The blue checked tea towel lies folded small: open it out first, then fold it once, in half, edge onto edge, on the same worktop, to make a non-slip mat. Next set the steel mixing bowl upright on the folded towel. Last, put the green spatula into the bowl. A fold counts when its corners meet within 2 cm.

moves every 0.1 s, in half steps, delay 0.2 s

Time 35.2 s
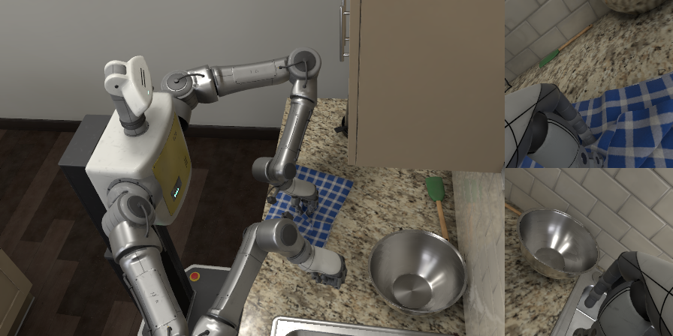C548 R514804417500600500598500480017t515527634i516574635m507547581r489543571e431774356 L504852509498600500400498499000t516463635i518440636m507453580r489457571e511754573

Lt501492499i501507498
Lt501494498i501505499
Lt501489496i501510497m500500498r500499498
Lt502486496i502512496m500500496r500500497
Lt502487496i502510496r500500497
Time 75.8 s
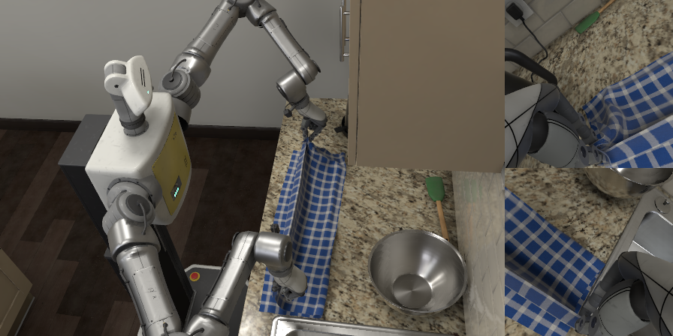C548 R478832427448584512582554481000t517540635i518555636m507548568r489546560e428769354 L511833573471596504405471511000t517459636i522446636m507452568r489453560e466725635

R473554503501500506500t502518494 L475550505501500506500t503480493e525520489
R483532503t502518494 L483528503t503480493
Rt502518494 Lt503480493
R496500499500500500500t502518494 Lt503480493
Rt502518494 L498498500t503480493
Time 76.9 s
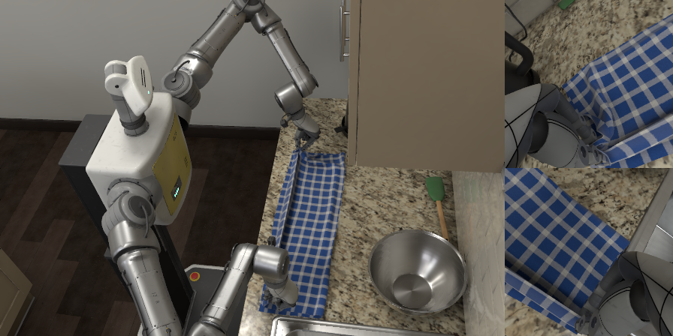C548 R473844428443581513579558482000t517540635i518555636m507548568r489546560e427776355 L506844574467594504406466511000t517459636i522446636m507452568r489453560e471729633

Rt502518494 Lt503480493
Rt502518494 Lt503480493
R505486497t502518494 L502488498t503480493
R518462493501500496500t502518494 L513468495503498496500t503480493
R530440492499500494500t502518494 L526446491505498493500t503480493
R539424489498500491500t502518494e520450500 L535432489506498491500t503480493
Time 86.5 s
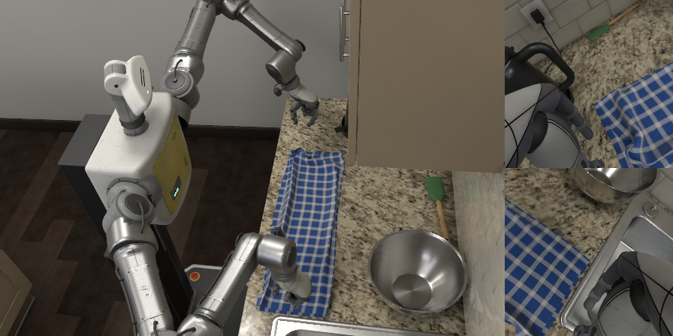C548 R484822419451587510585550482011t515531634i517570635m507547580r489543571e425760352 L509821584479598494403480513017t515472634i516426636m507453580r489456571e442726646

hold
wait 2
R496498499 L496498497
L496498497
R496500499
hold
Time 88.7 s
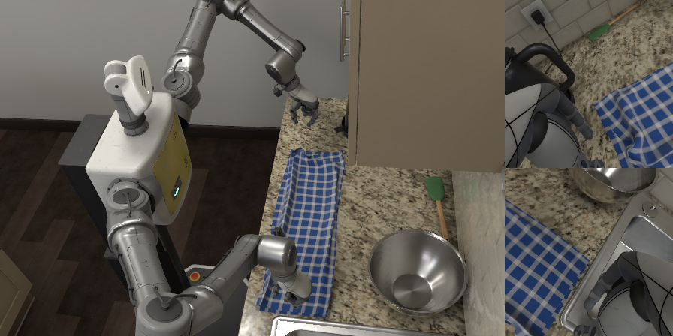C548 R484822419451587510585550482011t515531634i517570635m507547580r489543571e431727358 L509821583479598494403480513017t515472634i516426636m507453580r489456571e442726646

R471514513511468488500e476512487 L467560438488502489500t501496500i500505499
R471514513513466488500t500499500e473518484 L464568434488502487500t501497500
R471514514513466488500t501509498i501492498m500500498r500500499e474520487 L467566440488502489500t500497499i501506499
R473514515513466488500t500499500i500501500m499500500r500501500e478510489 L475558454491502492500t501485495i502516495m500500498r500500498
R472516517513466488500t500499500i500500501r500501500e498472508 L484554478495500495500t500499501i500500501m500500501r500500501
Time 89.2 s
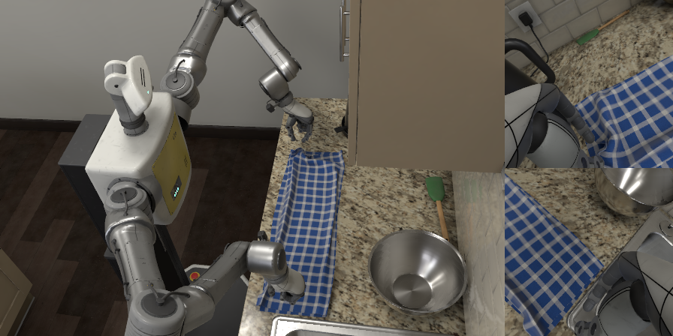C548 R479825422457590506590543508005t516535634i517567635m507547580r489543571e425729355 L503835570486598486402488516008t516467634i517433635m507453580r489456571e455730643

R472514517513466488500t501511496i502489496m500500499r500500499e517436526 L494552499t500493498i501505498m500500499r500500499
R470512516512466490500t500499501i499502501m501500500r500499500e521436529 L500544510t498508503i498491503m500500501r500500501
R471512515512468490500t499500500i499500500m501500500e513466519 L501534516t499504501
R471514513512468490500t500508497i501491497m500500498r500500498e503490505 L500518520i499493502
R469514512512466490500t499497501i499502501m499500500r500500501e497506495 L502506523
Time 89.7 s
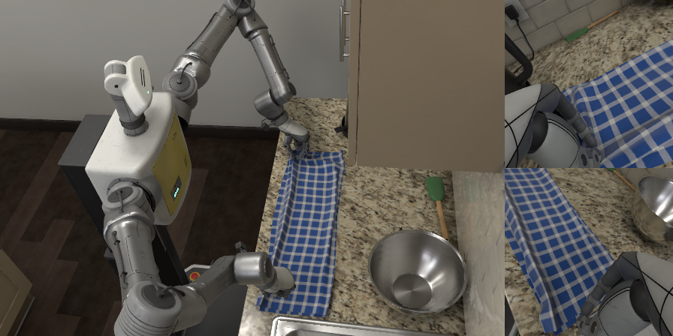C548 R472830426465594503586531540000t517541633i518562634m507547580r489543571e426719359 L501848567488598482402491517001t517462633i517438634m507453580r489456571e462737641

R469514512512466490500t499495502i499505502r500500501e495514493 L503500525
R471516513513466488500m500500502e497516493 L504498529
R473516513513466488500e496518491 L504500531
R473514515512466490500 L504500533
R473514515512468490500 L502500531
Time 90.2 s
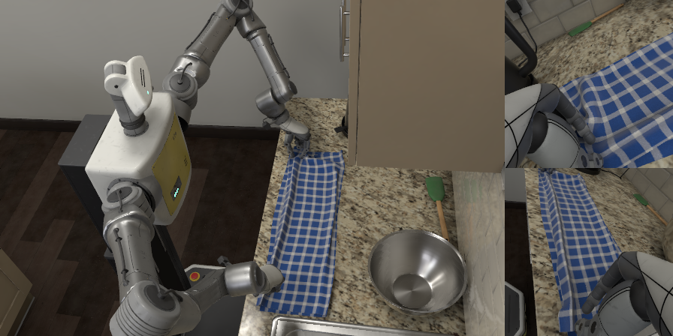C548 R466834429474596503572518567003t516537634i517564636m507547580r489543571e424722357 L502850574489598483402491517005t516465634i517434635m507453580r489456571e458736643

R473516513510468490500 L504498531
R477526512510472492500 L504498531
R484536511509476494500 L504498531
R487546512507480495500 L504494529
R490552510505480497500 L506482530
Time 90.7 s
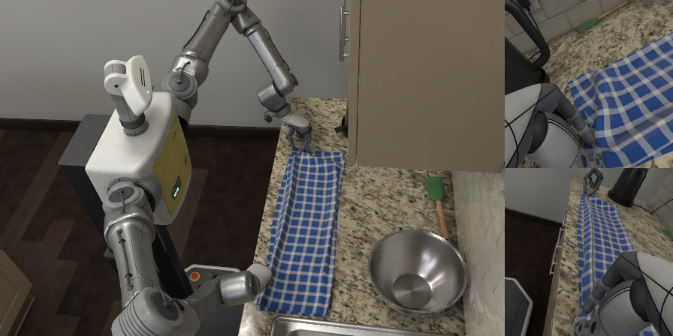C548 R460839433481598505552505586003t516536634i517565636m507547580r489543571e426728356 L503850582489598483402491517005t516465634i517434635m507453580r489456571e453734644

R493550507505482497500 L509456526
R499542504505486497500 L514432521502500500500e446478514
R505526497504492499500 L517416506507498505500
R510510492 L516414493510498510500
R515500489 L514420482512498511500
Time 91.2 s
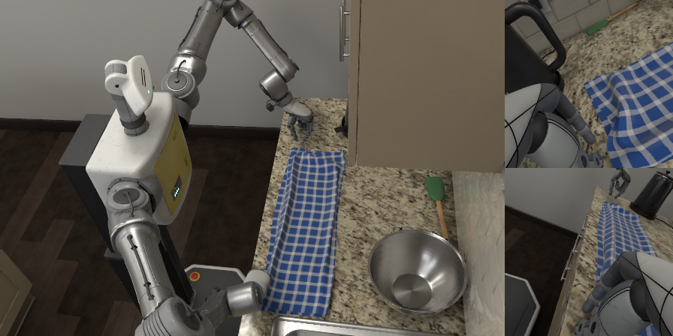C548 R459851435482598507537500593003t516536634i517565636m507547580r489543571e434737357 L506840589488598484402491516005t516465634i517434635m507453580r489456571e443729647

R517500487 L511436484511498508500
R516500489 L506462491
R514498491 L500486498502500502500
R507498493
R498496498
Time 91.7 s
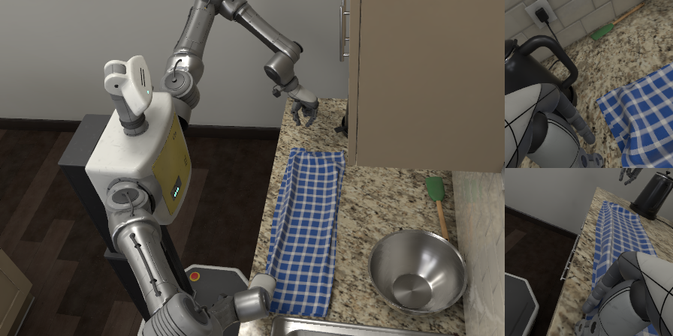C548 R463852433482598507537500593003t516536634i517565636m507547580r489543571e437735359 L509825587482598492402483513005t516465634i517434635m507453580r489456571e440727647

R492486500
R489474502e483486493
R495462497500504498500e471486490
R498456489500508500500e465476489
R509440484500512500500e457466489
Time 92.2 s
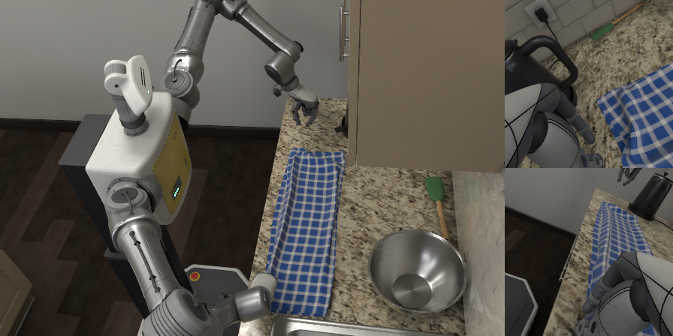C548 R463848433483598507537500593003t516536634i517565636m507547580r489543571e433732358 L509825587482598492402483513005t516465634i517434635m507453580r489456571e440727647

R521426478498514500500e453456493
R523426476498514500500e452458494
R520438480500512500500e460468496
R511462488502508500500e476482497
R503484495e494494501
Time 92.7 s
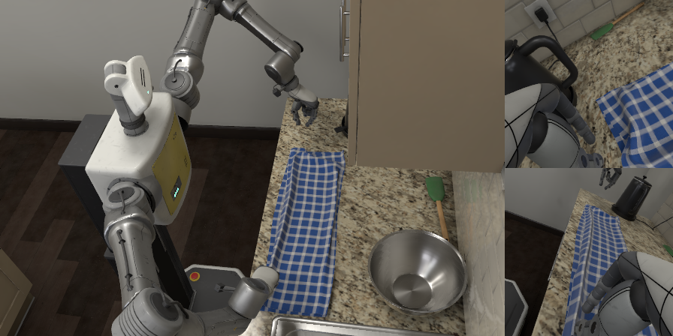C548 R467832428485599508548500588003t516536634i517565636m507547580r489543571e421723356 L509825587482598492402483513005t516465634i517434635m507453580r489456571e440727647

R500496500e502500500
Re504502501
R498498500
hold
Rt500497501i500504501m500500502
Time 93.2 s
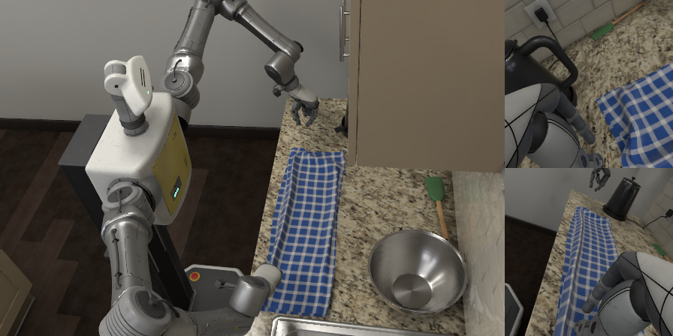C548 R469829427485598509550500587003t516536634i517565636m507547580r489543571e420722356 L509825587482598492402483513005t516465634i517434635m507453580r489456571e440727647

Rt498486502i501518503m499499514r500499508
Rt495470502i503532502m498515538r499505533
Rt494461498i506536499m498547549r498530554
Rt495468496i506530496m500562537r497565549
Ri505517497m501542516
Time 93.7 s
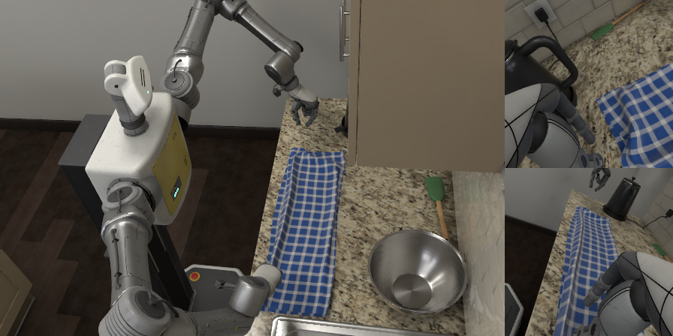C548 R469829427485598509550500587039t512515637i519590639m505553609r490543594e420722356 L509825587482598492402483513005t516465634i517434635m507453580r489456571e440727647

Rm502522501r502534504
Rm501510500r502516498
Rt500499500
Rt500502501i500501500m500499500r501501499
R516492491501502496500t501507501i500498500m500493500r500493500
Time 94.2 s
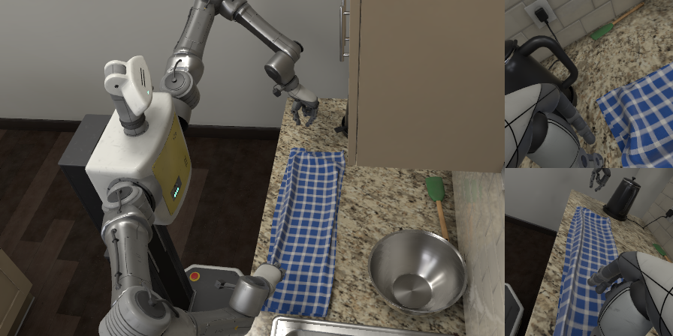C548 R469829427485598509550500587103t509490633i524611635m507611636r488610632e420722356 L509825587482598492402483513005t516465634i517434635m507453580r489456571e440727647

R541482480504508493500t502511501i500494500m500489500r500490500e482522488
R566474468507512487500t502511500i500491500m500489500r500490500e469536480
R577472460509514485500t502509500i500490500m500489500r500489500e473542480
R584468458509516484500t501509500i500490500m500489500r500489500
R586468458510516482500t502510500i500490500m500489500r500489500
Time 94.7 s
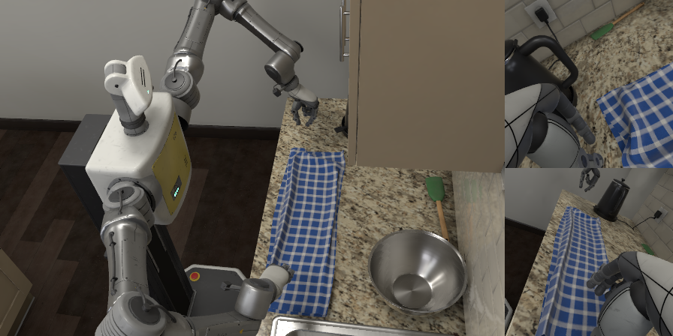C548 R479825422492599512554494584082t511502634i524603636m506600636r489600631e415727353 L509825587482598492402483513005t516465634i517434635m507453580r489456571e440727647

R587468460510516482500t502510500i501490500m500489500r500490500
R586468460510516482500t502509500i501489500m500495500r500494500
R586468460510516482500t501508500i500490500m500495500r500495500
R586468458510516482500t500502500i500496500m500496500r500496500
R586468458508516481500t500503500i500497500
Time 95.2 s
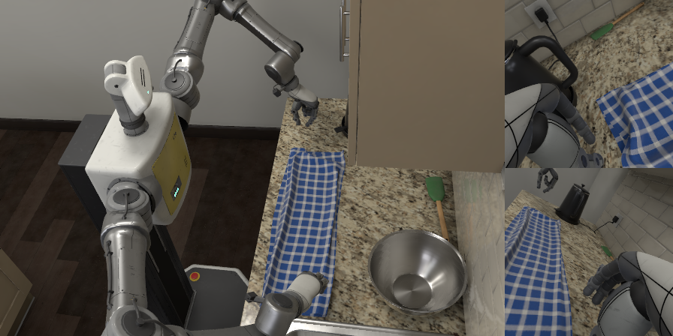C548 R502817412508597521563478574053t513516634i525586636m506585636r489586632e415734351 L509825587482598492402483513005t516465634i517434635m507453580r489456571e440727647

R587468460508516481500t500505499i500496499m500498499
R589472465510518482500t500499500i500499500
R589478473510518480500t500499500
R587498495507514485500t500499500i500501500
R581520522m500500501
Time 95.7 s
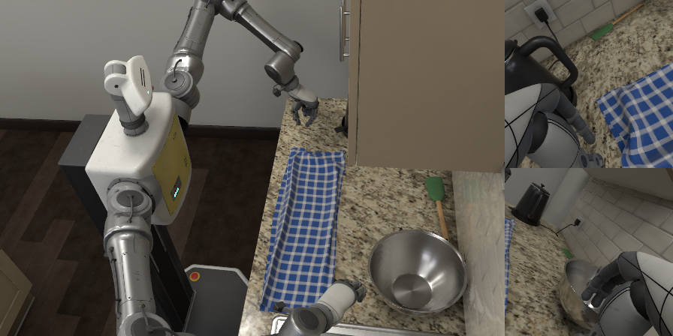C548 R526809402526593527569462562044t514520634i525581635m506581635r489582632e420742351 L509825587482598492402483513005t516465634i517434635m507453580r489456571e440727647

R568532538499502496500
R549532538
R525522527
hold
L494496499
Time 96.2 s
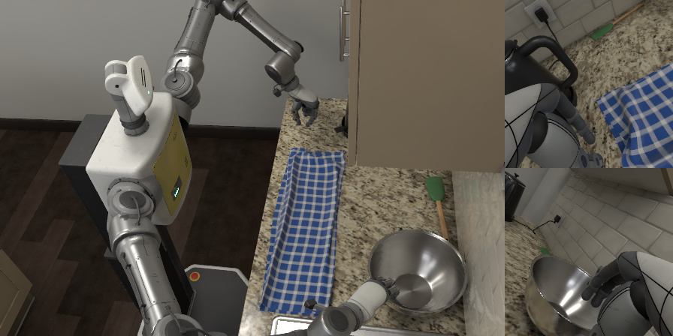C548 R545814407532591528569458559044t514520634i525581635m506581636r489582632e434751355 L510825587482598492402483513005t516465634i517434635m507453580r489456571e440727647

hold
hold
hold
R500500500
R502498500
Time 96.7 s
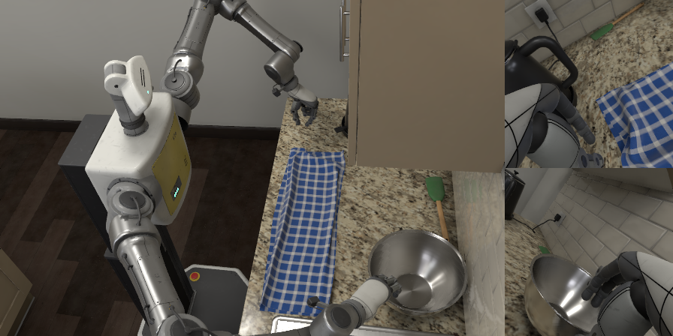C548 R545815408532591527569458559044t514520634i525581635m506581636r489582632e434751355 L509825587482598492402483513005t516465634i517434635m507453580r489456571e440727647

hold
hold
hold
R503518505
R510536512
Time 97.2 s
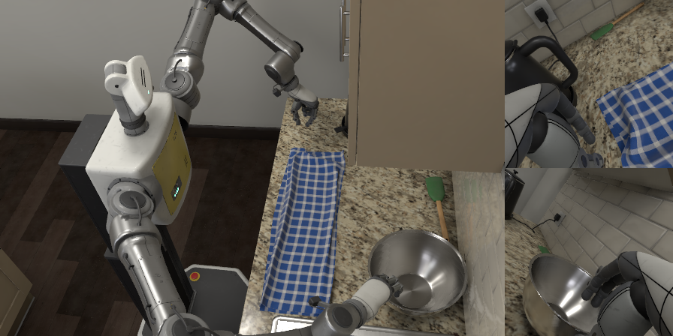C548 R545815408532591527569458559044t514520634i525581635m506581636r489582632e434751356 L509825587482598492402483513005t516465634i517434635m507453580r489456571e440727647

R515546515
R516546513
R514546513
R513544515
R512538513
